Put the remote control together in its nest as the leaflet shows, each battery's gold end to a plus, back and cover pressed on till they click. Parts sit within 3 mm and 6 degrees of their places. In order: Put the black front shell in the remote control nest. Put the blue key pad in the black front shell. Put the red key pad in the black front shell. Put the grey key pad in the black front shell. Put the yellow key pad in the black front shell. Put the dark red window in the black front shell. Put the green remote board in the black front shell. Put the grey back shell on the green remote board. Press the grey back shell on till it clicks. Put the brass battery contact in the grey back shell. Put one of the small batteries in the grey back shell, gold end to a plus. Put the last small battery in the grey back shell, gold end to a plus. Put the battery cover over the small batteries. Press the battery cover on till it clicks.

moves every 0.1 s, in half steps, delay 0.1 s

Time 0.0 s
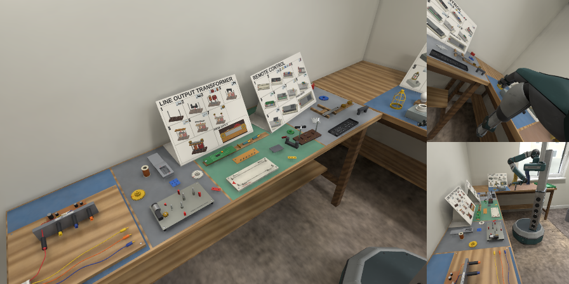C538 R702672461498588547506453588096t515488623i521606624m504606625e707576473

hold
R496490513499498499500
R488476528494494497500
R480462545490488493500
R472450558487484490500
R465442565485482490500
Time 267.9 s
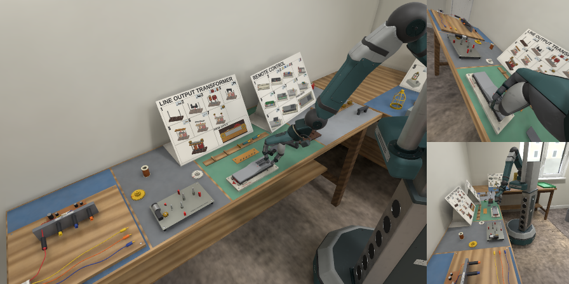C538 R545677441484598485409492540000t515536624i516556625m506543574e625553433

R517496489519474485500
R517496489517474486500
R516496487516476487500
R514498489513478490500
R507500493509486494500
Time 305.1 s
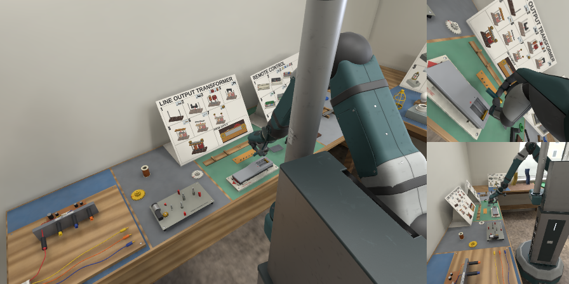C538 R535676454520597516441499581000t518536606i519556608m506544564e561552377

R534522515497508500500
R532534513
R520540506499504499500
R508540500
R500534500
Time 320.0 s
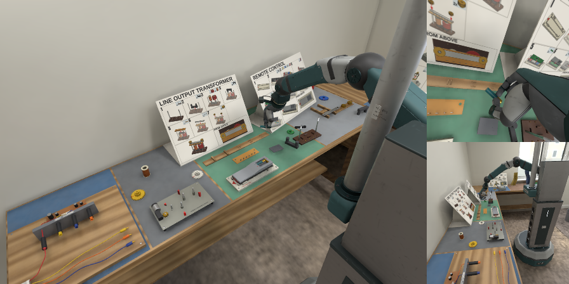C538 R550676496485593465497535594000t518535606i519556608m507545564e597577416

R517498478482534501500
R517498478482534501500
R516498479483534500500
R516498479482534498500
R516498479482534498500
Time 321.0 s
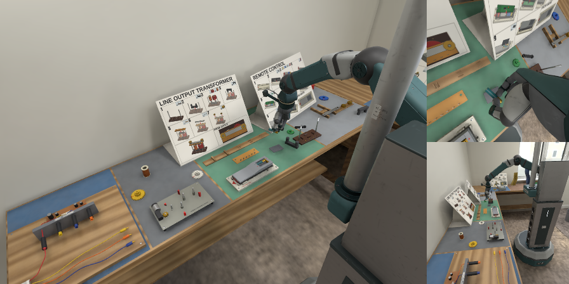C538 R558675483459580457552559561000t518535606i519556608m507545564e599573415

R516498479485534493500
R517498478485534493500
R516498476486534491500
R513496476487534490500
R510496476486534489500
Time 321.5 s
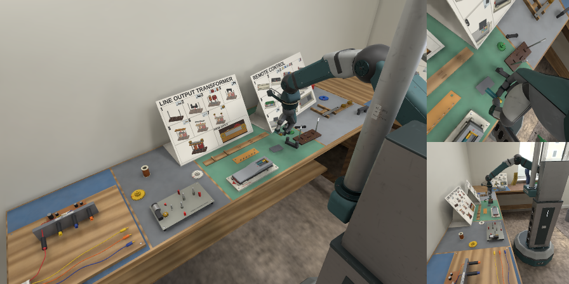C538 R561674478452579461570561537000t518535606i519556608m507545564e600572414

R513496476486532489500
R514496475487532487500
R514494475489532486500
R513496476489532486500
R513498476489532486500
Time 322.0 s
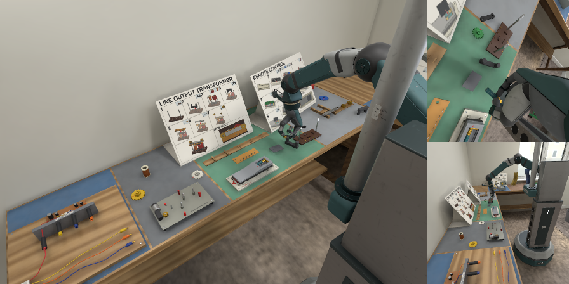C538 R564673472450580467583555507000t518535606i519556608m507545564e600571414

R512496478490530484500
R509494480492526486500
R506496486493518490500
hold
R500500497499502499500
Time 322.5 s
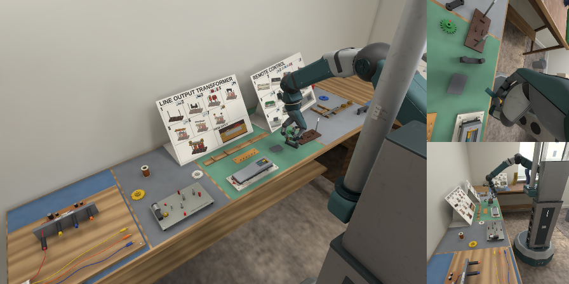C538 R567673468452583472588545484000t518535606i519556608m507545564e599570413

hold
Rt500503499
B500500495
B500500481
R503500500 B500500463
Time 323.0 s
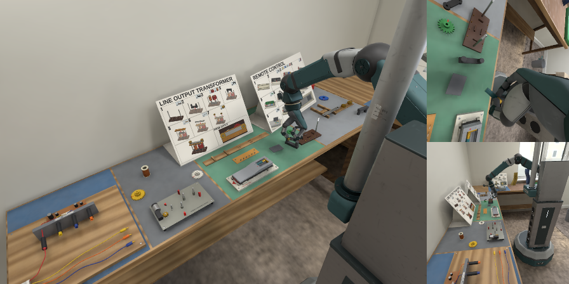C538 R568673468452583472588545483000t518535606i519556608m507545564e599571413

B500500447
B500500438
R503498500 B500500437
B500500445
B500500459
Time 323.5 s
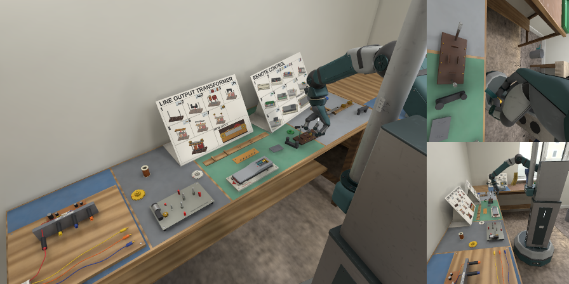C538 R595673476448583482583545466000t518535606i519556608m507545564e613570415

B500500478
R497500500 B495500496
R494500500 B484500509
B469500517
B455499522
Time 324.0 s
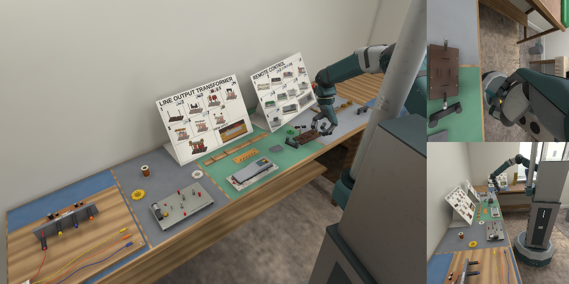C538 R597673475447583484581545463000t518535606i519556608m507545564e616571415

R494500497 B445499526
B439499529
B438499530
B440498531
B447499527
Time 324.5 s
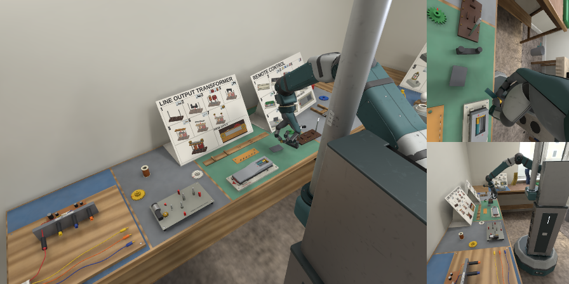C538 R555673463449583479585545471000t518535606i519556608m507545564e583571406

B457499521
B471500514
B486500508
hold
hold
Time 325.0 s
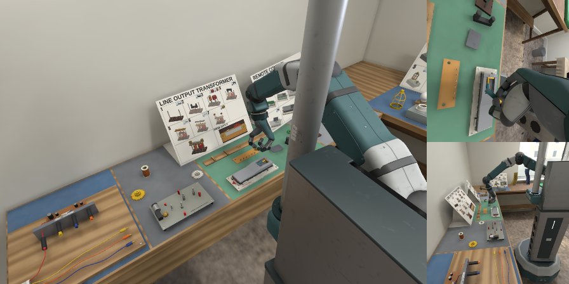C538 R532673454450583476586545476000t518535606i519556608m507545564e560571397

hold
hold
hold
hold
R501502496499508496500
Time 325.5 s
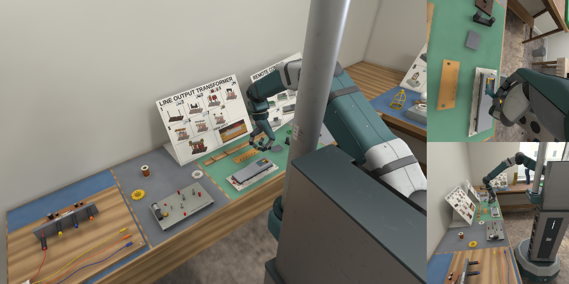C538 R532673454450583476586545476000t518535606i519556608m507545564e560571397

R502504493497518491500
R502506493496524487500
R502506490493526484500
R502508490495528483500
R502508490495530483500
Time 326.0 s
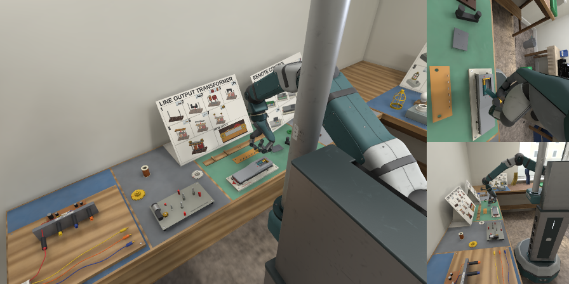C538 R533674453455587481584535460000t518535606i519556608m507545564e559572398

R502508490495530480500
R502508490495528480500
R503508489495528480500
R503508489496528479500
R502508487496526479500
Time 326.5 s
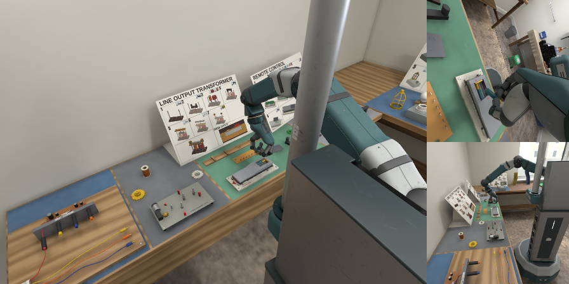C538 R534677450467594488576519437000t518535606i519556608m507545564e556577399

R500508489496526479500
R500508492497524480500
R503512492497524480500
R504516496499520482500
R506524497499518484500
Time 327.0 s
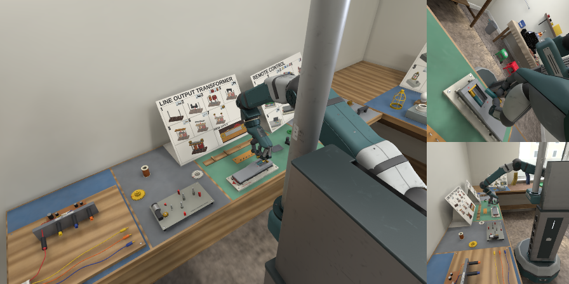C538 R535679448482598491562504421000t518535606i519556608m507545564e554583401

R504532501499510490500
R506538503499506496500
R504528501
hold
hold
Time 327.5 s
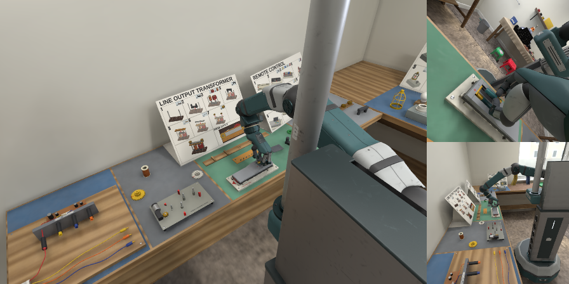C538 R536687448488599491556500417000t518535606i519556608m507545564e553591403

hold
hold
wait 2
R501500499500498503500
R504502499500496503500
R504502499499496504500
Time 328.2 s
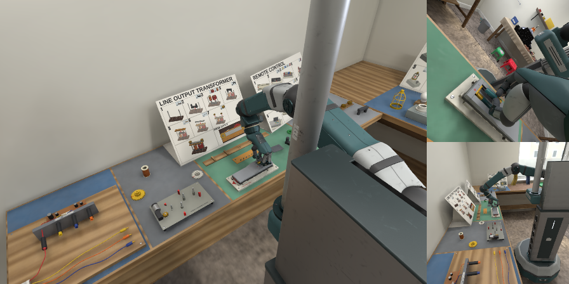C538 R536687448487599491557500418000t518535606i519556608m507545564e553590403

R504504499500496503500
R504506499500498503500
R501506499
R501506499
hold
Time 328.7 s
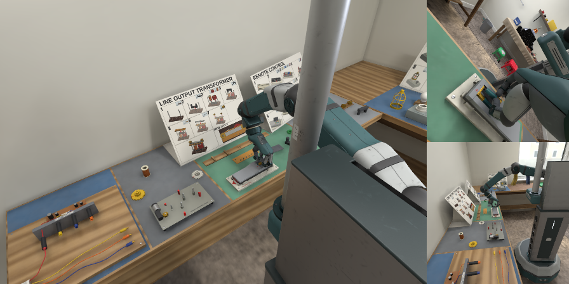C538 R537688448485598491558501419000t518535606i519556608m507545564e554590403

R503502500
hold
R503500500
R501500501
R501502501
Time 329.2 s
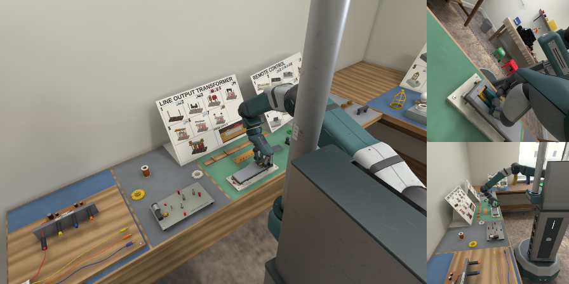C538 R537689448485598491558501419000t518535606i519556608m507545564e554590403

R501504501
hold
R500502500
hold
hold
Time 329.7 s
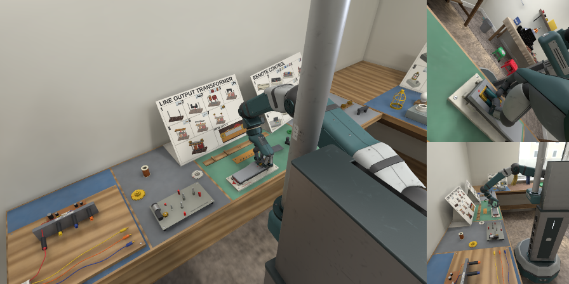C538 R537689448485598491558501419000t518535606i519556608m507545564e554591403

hold
Rt499502499i500498499
Rt500499500i500499500
Rt500498500i500502500
Rt500495502i499505500
Rt500496500
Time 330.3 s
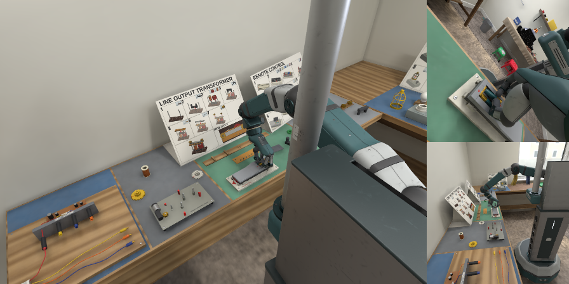C538 R537689448485598491558501419001t518534606i519556608m507545564e554591403

Rt500499500
hold
hold
hold
Ri500502501
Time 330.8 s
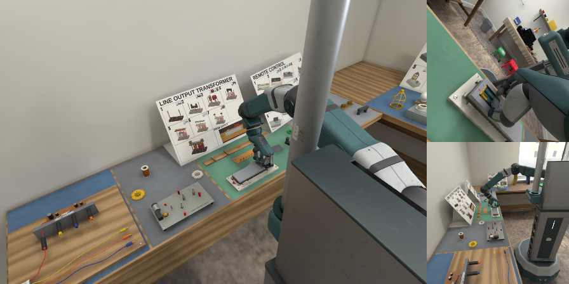C538 R537689448485598491558501419006t518532607i518560607m507545564e554591403

hold
hold
R501494499
R501484499
R501474499i499501500m500500502
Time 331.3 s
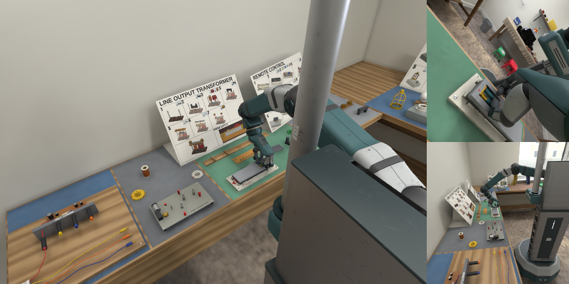C538 R537689448485598491558501419006t518532607i518561608m507545564e554591403

R501466499m500499505
R500468500m500499507
R500482500m500500506
Rm500500504
hold
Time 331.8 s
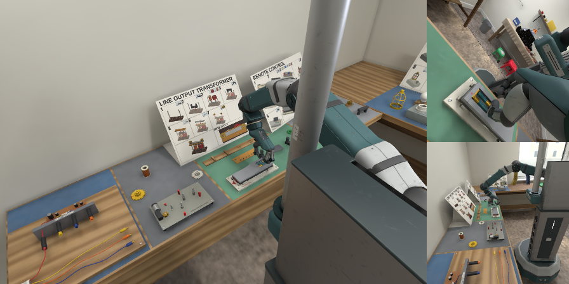C538 R537682448485598491558502419006t518532607i518562608m507544571e555586402

Rm500500502
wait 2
R500488500501496504500
R500476500503490509500
R500478500505486514500
R500488503507480518500
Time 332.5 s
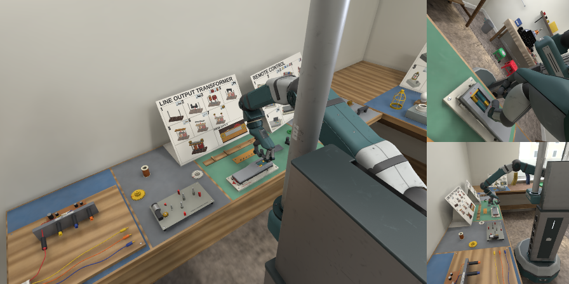C538 R537680448482598491561504421006t518532607i518562608m507544574e555583401

R499494504507476521500
R499496504508474523500
R496498504510472521500
R497498503510472521500
R496498504510472519500
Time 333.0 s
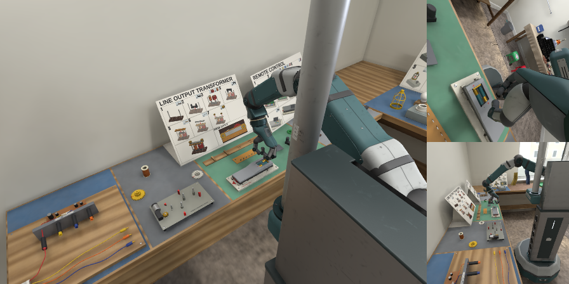C538 R536678449465593492575523438006t518532607i518562608m507544574e558573398

R497498506510472519500
R496498504510472519500
R496496504511470517500
R496498504511470517500
R496498504513470516500
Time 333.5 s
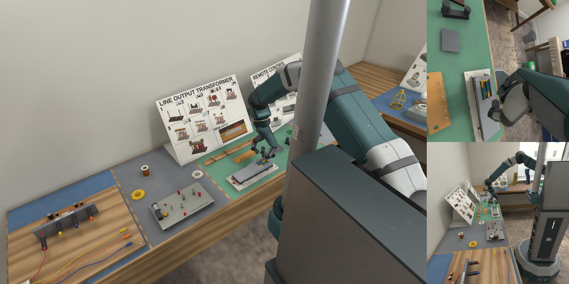C538 R535678450453588490582539459006t518532607i518562608m507544574e560568396

R496498504513470516500
R496496504514470514500
R494498503513468513500
R494496503514468511500
R493496504514468511500
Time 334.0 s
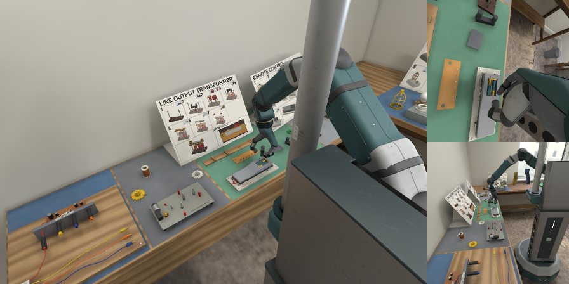C538 R533677452445582485584553488006t518532607i518562608m507544574e561563393

R494496506514468511500
R496498504514468509500
R496498504514468509500
R493496504515468507500
R493496504515468507500
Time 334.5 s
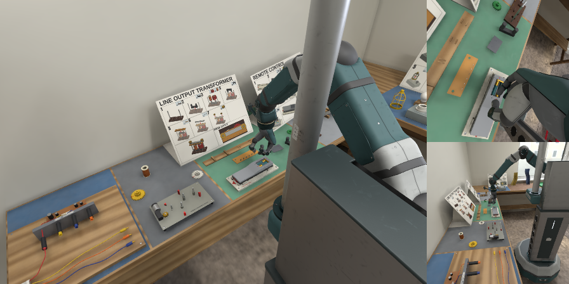C538 R531676453444580479578560519006t518532607i518562608m507544574e563560391

R493496504516466504500
R494496506516466504500
R494496506517468503500
R493498504517468503500
R493498504517466503500
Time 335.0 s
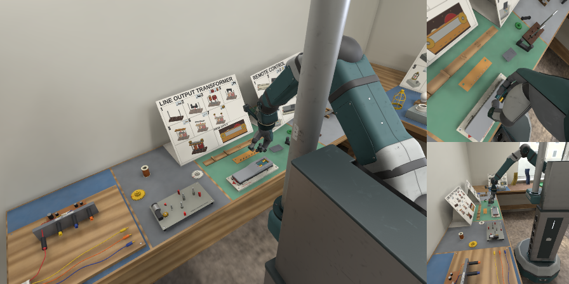C538 R530675454447581473565558549006t518532607i518562608m507544574e563557389

R491496503517466500500
R491494503517466500500
R491494503518468499500
R491496503518468499500
R491496503520468497500
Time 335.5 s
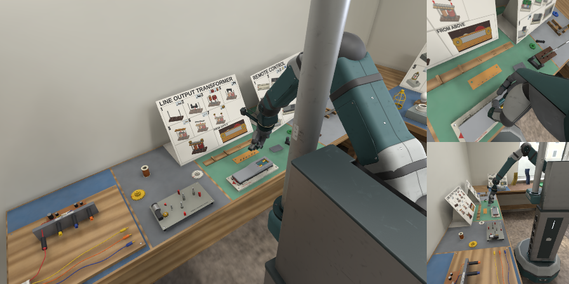C538 R528674455456585471545549574006t518532607i518562608m507544574e563555387

R491496503520466497500
R491496503518468496500
R491496503520468495500
R491496503520468495500
R493496501521468493500
